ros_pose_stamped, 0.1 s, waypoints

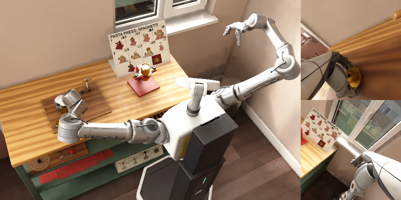R 384 -543 348, 0 0 -100, 100 0 0, 104, tips 9 -10 133, 25 112 135, 7 113 135, -11 113 131. L 608 509 30, 0 0 -100, -90 -45 0, 60, tips 12 -12 134, 26 -88 135, 7 -89 135, -11 -44 66. Base. Camera -575 711 1554, 51 -36 -78, -51 -86 6
right_pose: {position: {x: 0.3844, y: -0.5432, z: 0.3480}, orientation: {x: -0.707, y: -0.707, z: 0.000, w: 0.001}}
right_gripper: {position: 0.1037}
right_thumb: {thumb_x: 0.0088, thumb_y: -0.0099, thumb_z: 0.1331}
right_index: {index_x: 0.0249, index_y: 0.1122, index_z: 0.1349}
right_middle: {middle_x: 0.0065, middle_y: 0.1127, middle_z: 0.1353}
right_ring: {ring_x: -0.0114, ring_y: 0.1131, ring_z: 0.1314}
left_pose: {position: {x: 0.6083, y: 0.5086, z: 0.0297}, orientation: {x: 0.850, y: -0.526, z: -0.002, w: 0.001}}
left_gripper: {position: 0.0603}
left_thumb: {thumb_x: 0.0123, thumb_y: -0.0121, thumb_z: 0.1340}
left_index: {index_x: 0.0261, index_y: -0.0881, index_z: 0.1354}
left_middle: {middle_x: 0.0065, middle_y: -0.0891, middle_z: 0.1352}
left_ring: {ring_x: -0.0108, ring_y: -0.0437, ring_z: 0.0664}
base: {forward: 0.0000, left: 0.0000, turn_left: 0.000}

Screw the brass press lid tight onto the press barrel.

right_pose: {position: {x: 0.3839, y: -0.5431, z: 0.3481}, orientation: {x: -0.707, y: -0.707, z: 0.000, w: 0.001}}
left_pose: {position: {x: 0.6083, y: 0.5086, z: 0.0318}, orientation: {x: 0.850, y: -0.526, z: -0.001, w: 0.001}}
left_gripper: {position: 0.0463}
left_thumb: {thumb_x: 0.0142, thumb_y: -0.0390, thumb_z: 0.1292}
left_index: {index_x: 0.0249, index_y: -0.0737, index_z: 0.1335}
left_middle: {middle_x: 0.0063, middle_y: -0.0745, middle_z: 0.1322}
left_ring: {ring_x: -0.0109, ring_y: -0.0437, ring_z: 0.0652}
base: {forward: 0.0000, left: 0.0003, turn_left: 0.001}
